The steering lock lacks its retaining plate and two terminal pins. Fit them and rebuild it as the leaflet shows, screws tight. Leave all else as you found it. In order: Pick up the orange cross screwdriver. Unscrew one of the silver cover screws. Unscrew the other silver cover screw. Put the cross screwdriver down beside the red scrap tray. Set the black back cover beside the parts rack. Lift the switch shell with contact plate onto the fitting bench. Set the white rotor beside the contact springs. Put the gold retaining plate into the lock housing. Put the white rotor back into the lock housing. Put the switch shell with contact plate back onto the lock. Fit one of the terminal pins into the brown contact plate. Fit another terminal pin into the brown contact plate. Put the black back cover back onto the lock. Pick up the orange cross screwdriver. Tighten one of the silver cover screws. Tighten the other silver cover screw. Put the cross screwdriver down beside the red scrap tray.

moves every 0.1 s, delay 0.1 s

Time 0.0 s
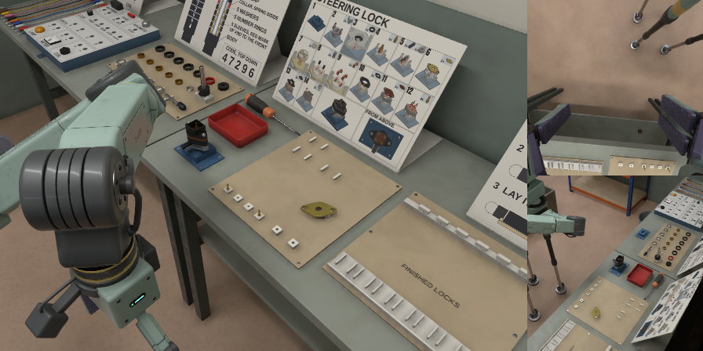C543 R463626317500600500426500567120e449597400

hold
B505502500
B518505500
B533510500
B544513500
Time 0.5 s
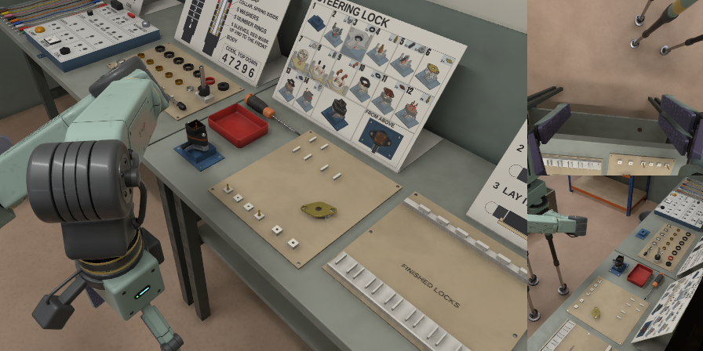C543 R465625321500600501426500567120e450597402

B546514500
B540512500
B526508500
hold
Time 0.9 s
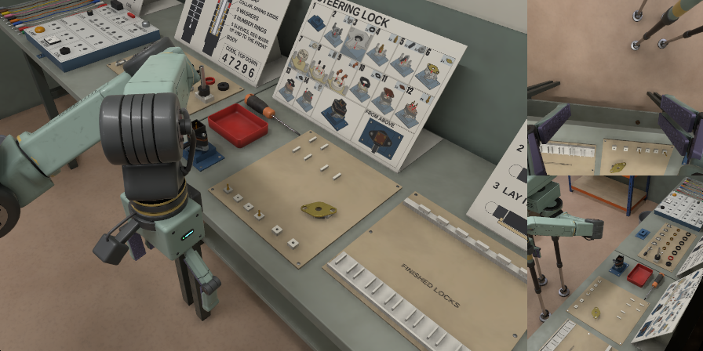C543 R474626339500600500426500567120e458597420

hold
hold
hold
hold
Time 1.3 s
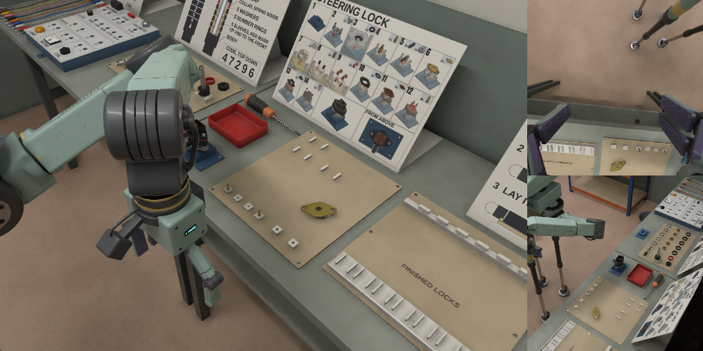C543 R474626339500600500426500567120e459597422

hold
hold
R500497500e500497500
R500489500e500489500
R500481500e500481500
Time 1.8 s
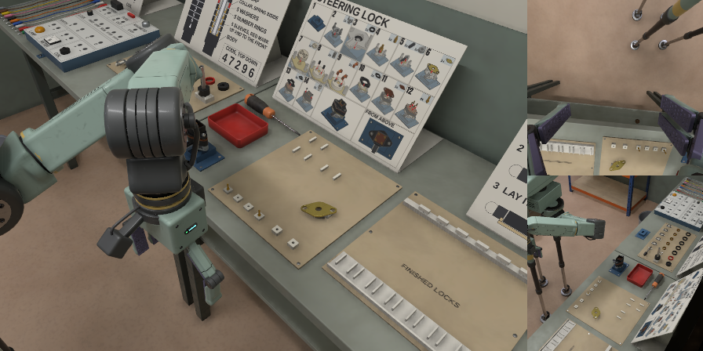C543 R474625339500600500426500567120e459596422

R500478500e500478500
R500479500e500479500
R500484500e500483500
R500492500
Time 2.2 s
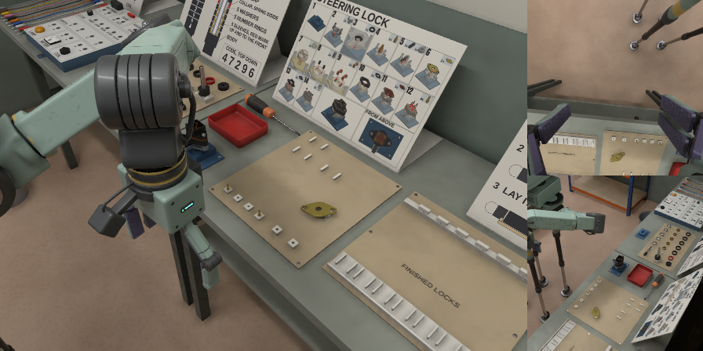C543 R474615339500600500426500567120e459588422

hold
hold
hold
hold
R501501506500498500460e492492507
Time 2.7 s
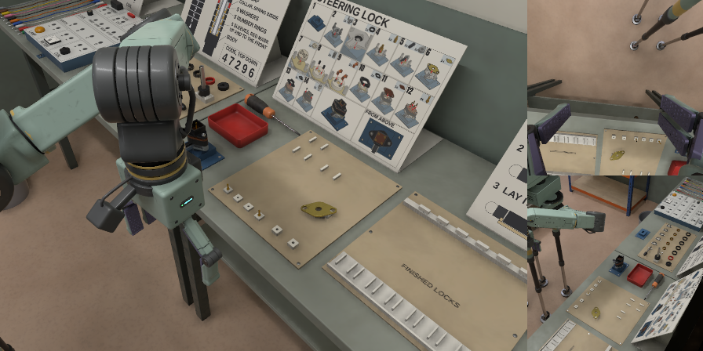C543 R474614339500600500426500567120e459585422

R502503514500496500460e484488516
R503506528500493500460e479495525
R505509539500491500460
R507511547500488500460
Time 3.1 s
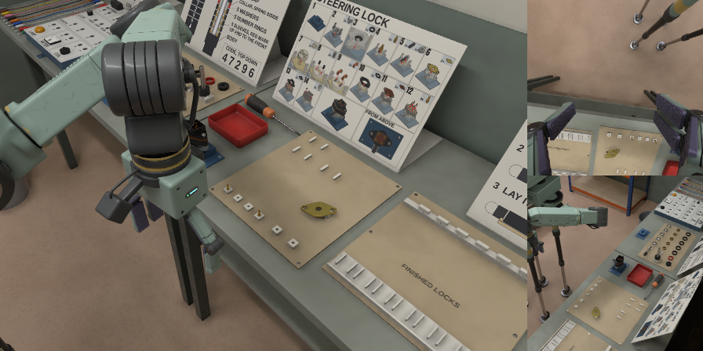C543 R475616345500600500422500562107e454583429

R507512553500487500460e461501538
R507512552500487500460e458498534
R507512554500486500460
R507512553500486500467
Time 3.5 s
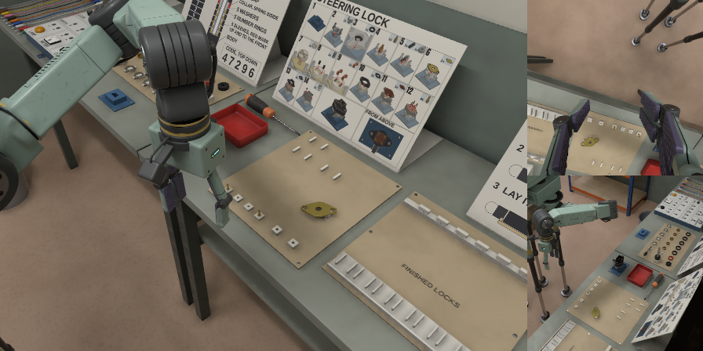C543 R478621367500600500412500547071e439585444

R507512553501486500500e460498522
R507512552501487500500e461494517
R507512553501487500500
R507513552500487500500
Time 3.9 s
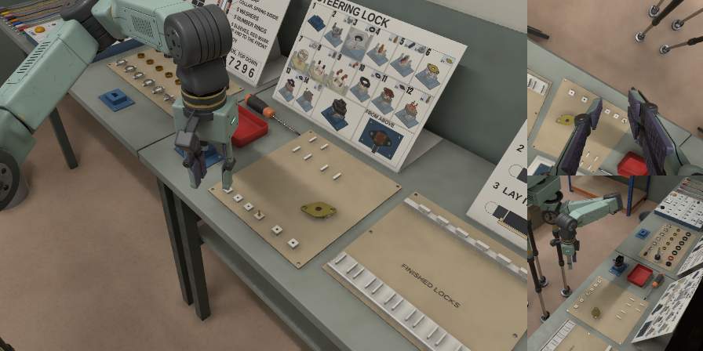C543 R482626390500600500404500528038e423587455

R507513552501486500500
R507512552501486500500
R508512553501487500500
R508513554500487500500e477495504
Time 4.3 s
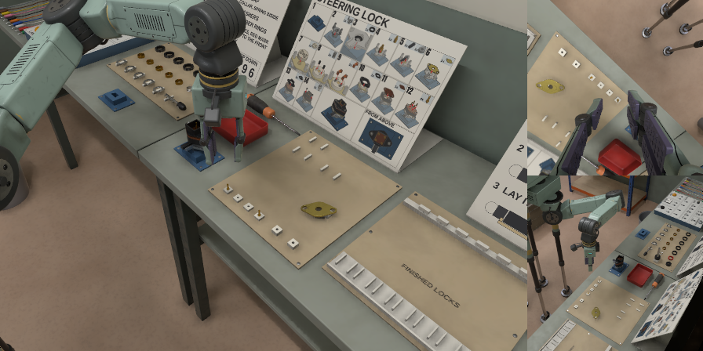C543 R485632412500600500400500508038e412592461

R507512553501486500500e479491502
R506511553501486499500e486498502
R507512554501486499500
R508513553501487500500
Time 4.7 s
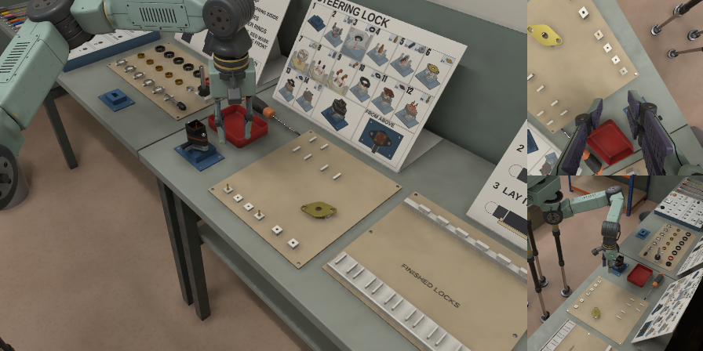C543 R488637435500600499401500487038e404591462

R508512551501487500500
R508512552501487499500
R508513553501486499500
R507513554501486500500
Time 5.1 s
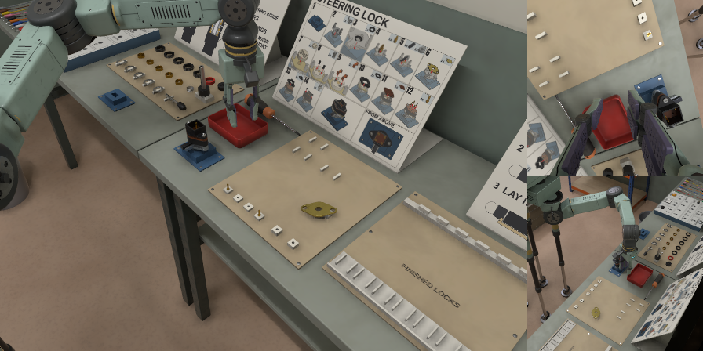C543 R492643458500600499405500468038e403595463

R508512551501487500500
R508512552501487500500
R508513551501487500500
R508512549501487499500
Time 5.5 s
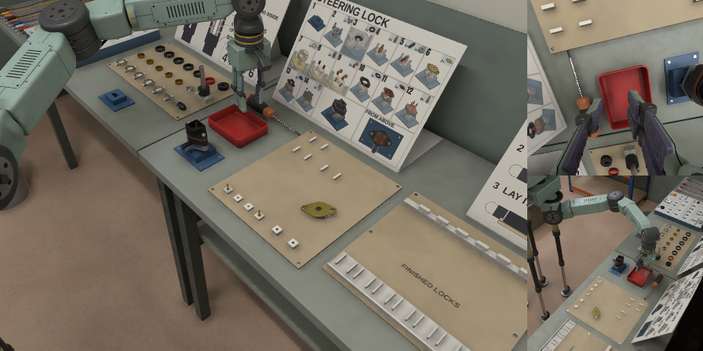C543 R495648481499600499414499449038e408598463

R507510542501489499500
R506507532501492499500
R505504519501495500500
R503501508
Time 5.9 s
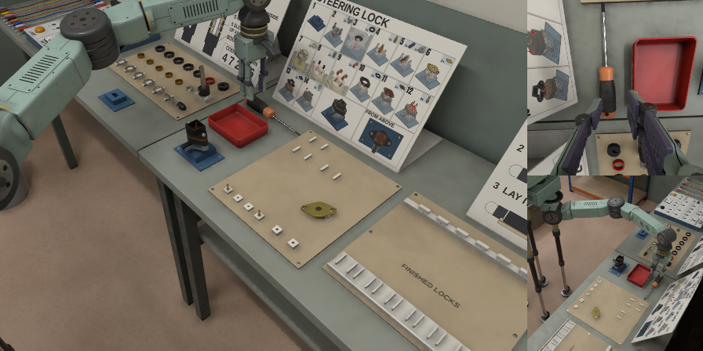C543 R498653500500600499423499436038e417602461

R502500501
R501500500
hold
R501501500
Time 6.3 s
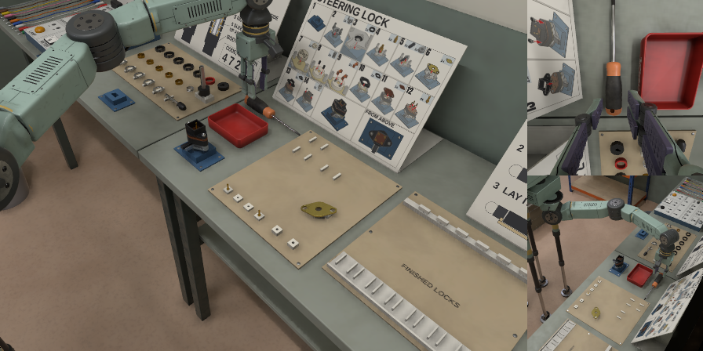C543 R499653502500600500425499434038e419602460

R501505500
R502512500501499499500
R502519500
R501523500
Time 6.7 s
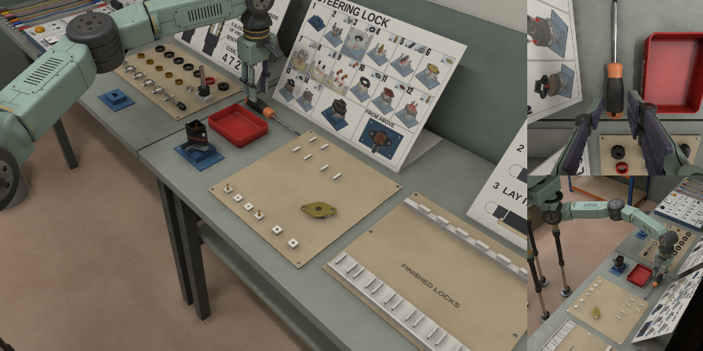C543 R499656502500600500425501434038e419603461

R501518500
R500512500
R500506500
hold
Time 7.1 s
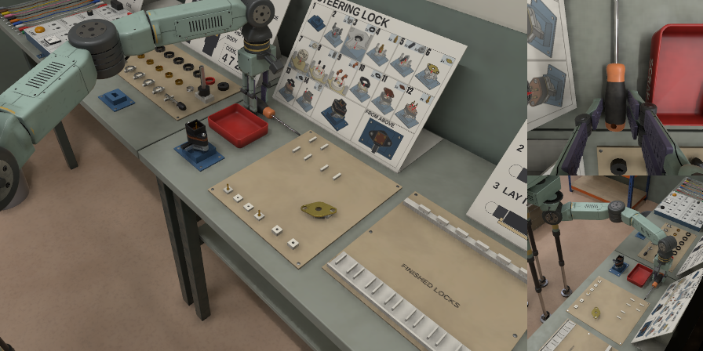C543 R499664502500600500425501434038e418607462

hold
R500500500500500500482
hold
hold
hold
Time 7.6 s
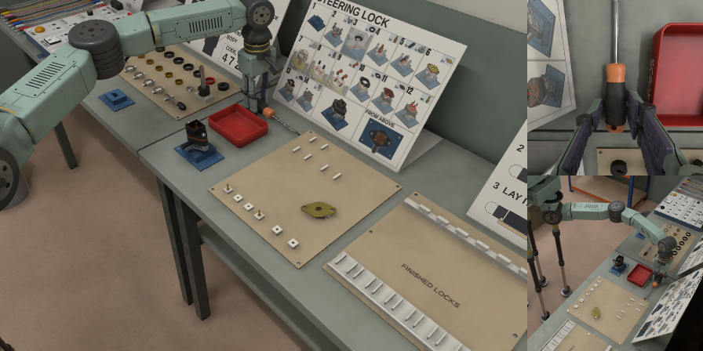C543 R499664502501600501425501434033e418607462

hold
hold
hold
hold
R500494500
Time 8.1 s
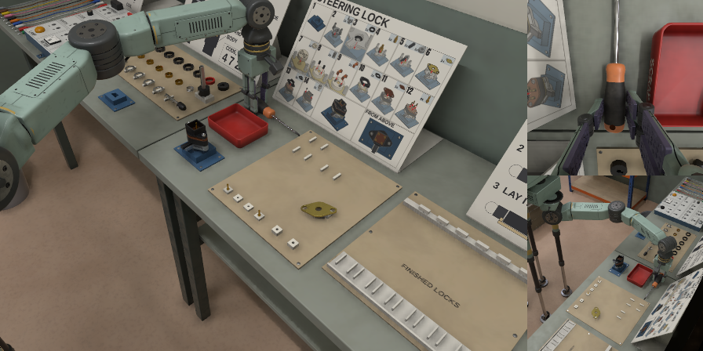C543 R499664502500600500425501434033e418607462

R500485500
R500472499
R500462498501502500500
R500459496504509500500
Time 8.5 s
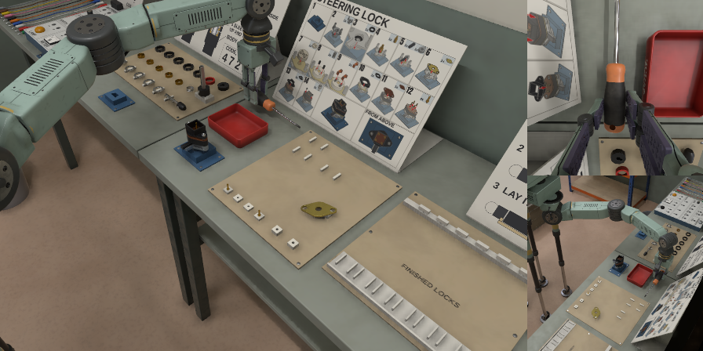C543 R499655502501600501425501434033e419604461

R500464492508516500500
R500475489511523500500
R500484487513527500500
R500489486514529499500
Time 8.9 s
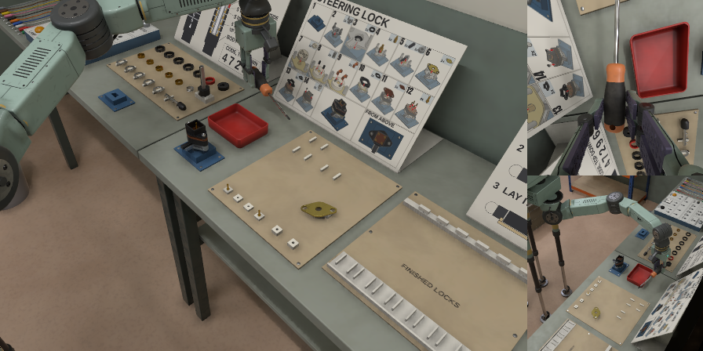C543 R499642498503599514410509457033e414595461

R500490485513529499500
R500489485513528500500
R501489486513528500500
R501489486513528499500
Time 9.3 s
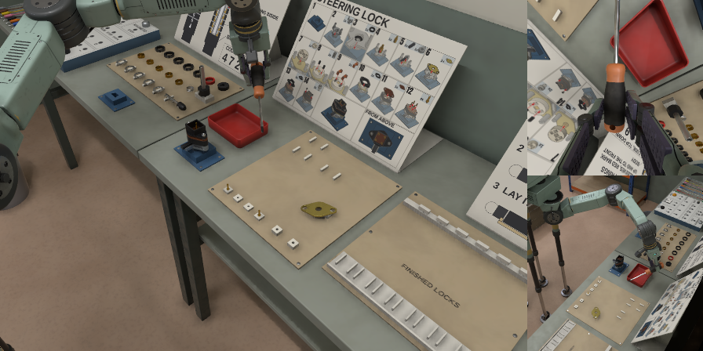C543 R499638492514594532401514502033e403590462

R501489486513528499500
R501489485514529499500
R501489485514529499500e474501501
R500490485513529500500
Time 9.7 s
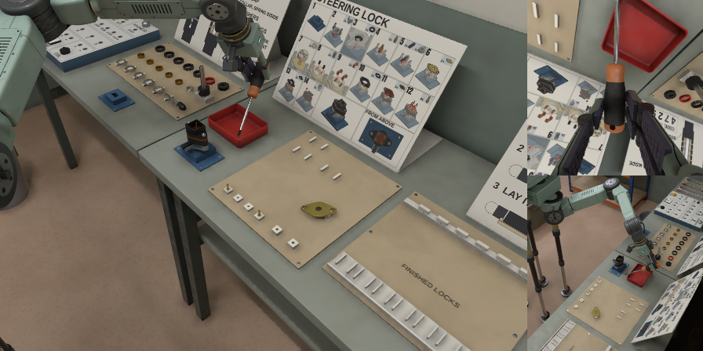C543 R500633486531586541411510545033e392587463

R499492485512527500500
R495503484509520499500
R491515485505511499500
R491518489502505500500
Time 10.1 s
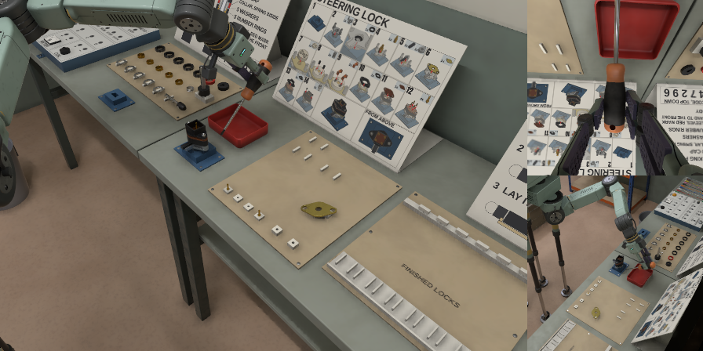C543 R498632479546578541432501573033e381589463

R493514492
R496507496
hold
hold
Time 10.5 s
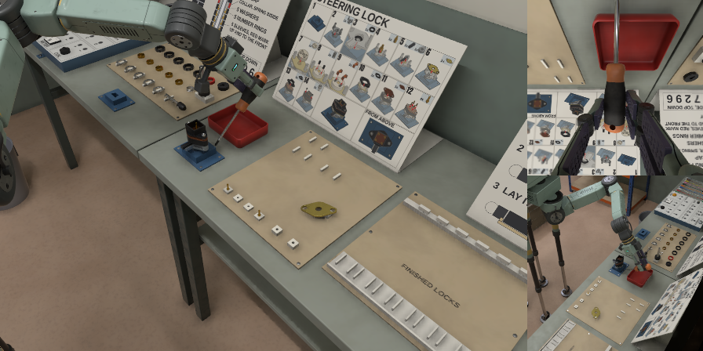C543 R496637476547578541434500575033e377591463

R498502499
R496504497
R495503497500500501500
R496500497499500502500
R495495495496500504500
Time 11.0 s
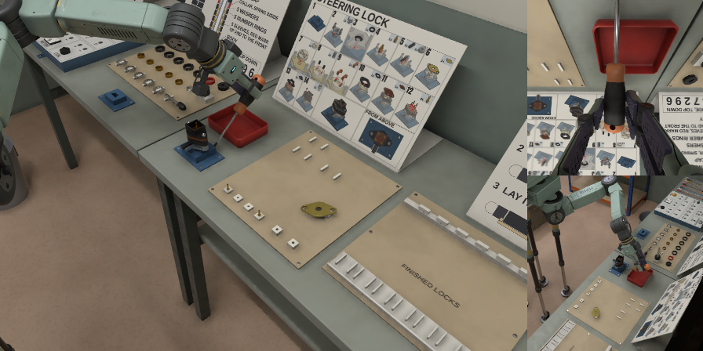C543 R494638475547578541434500575033e376592463

R492490493494500507500
R490486492492500509500
R489485490491499509500
R488486488491500510500
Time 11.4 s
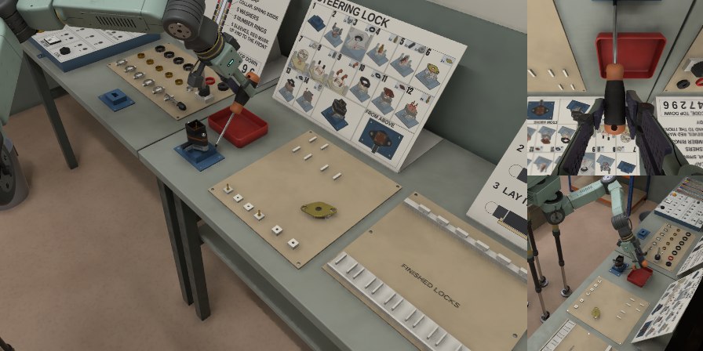C543 R491635473540585535434500575032e377588462

R486486487491500511500
R485487486490500511504e510500501
R484489485489500512500e511510505
R484491485489500512500
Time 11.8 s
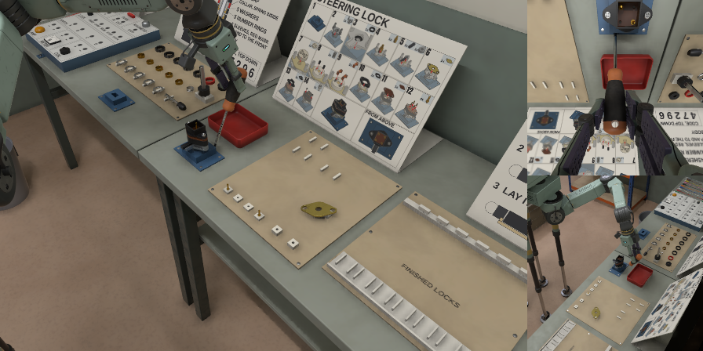C543 R485629468527593524434500575032e380585461

R484492485490500511490
R484494485491500510504
R486496486492500510500
R488497488492500509500
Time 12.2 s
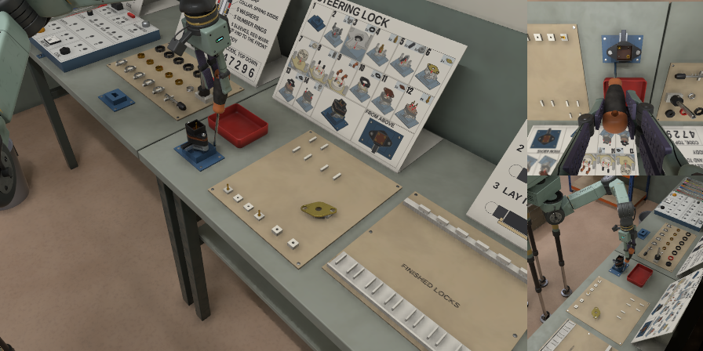C543 R478625461512599510434500575032e383585462

R490498491493500507500
R492499494495500505500
R495499496497500504490
R498495498
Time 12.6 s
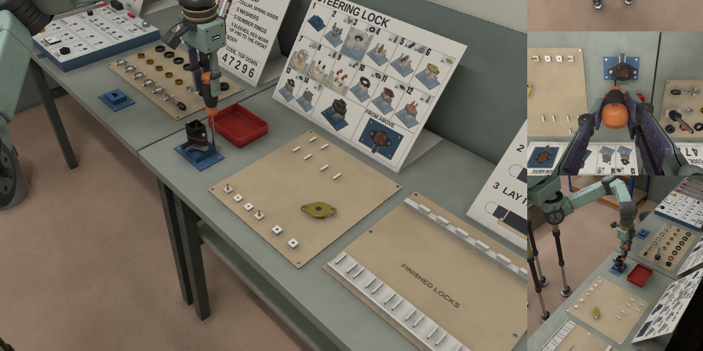C543 R474625457502600501434500575032e385584461

R499489499
R500477500
R500467500
R500463500
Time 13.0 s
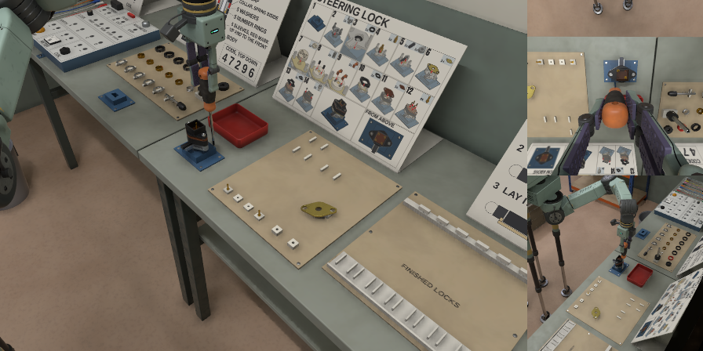C543 R473619457500600500434500575031e386582461

R500464500
R500473500
R500484500
R500493500
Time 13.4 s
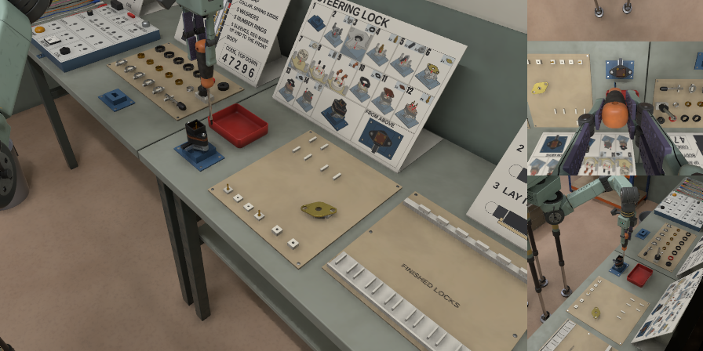C543 R473605457500600500434500575031e389576458

hold
hold
R499499498500507500500
R497498494500514500500
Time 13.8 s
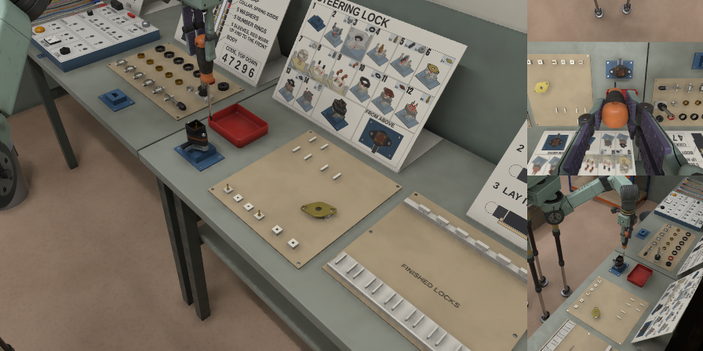C543 R473603457500600500434500575031e389575457

R494499489500517500500
R491500486500517500500
R491502486500518500500
R493504488500517500500
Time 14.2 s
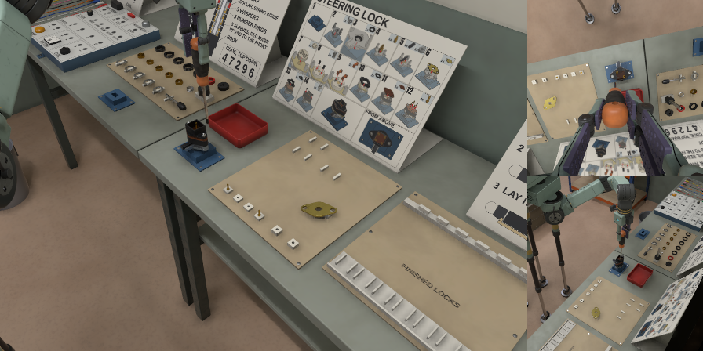C543 R471603453500600500453500588031e388577458

R496507493499517500500
R499508498499516500500e500507503
R500505500500510500500e500504502
Re500501501
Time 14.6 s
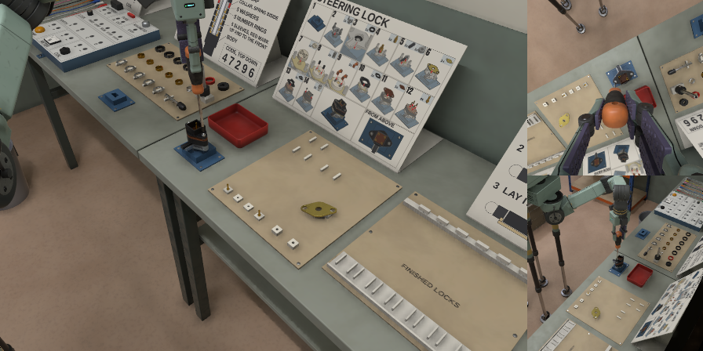C543 R469606449500600500477500597031e386581460

hold
hold
R500501501
R500502501
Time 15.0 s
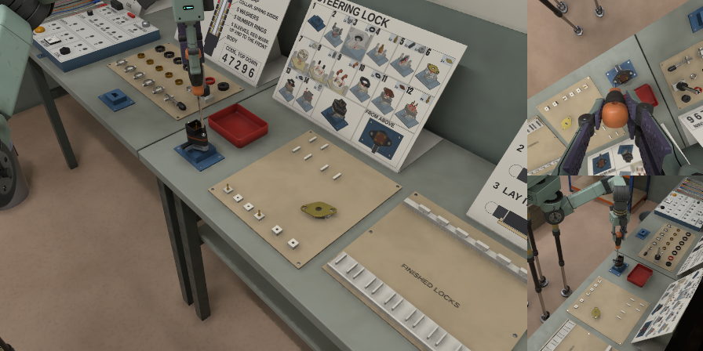C543 R469606449500600500479500598031e386581460

R500504500
R500506500500496500500
R500504500500476500500
R501502500500455500500
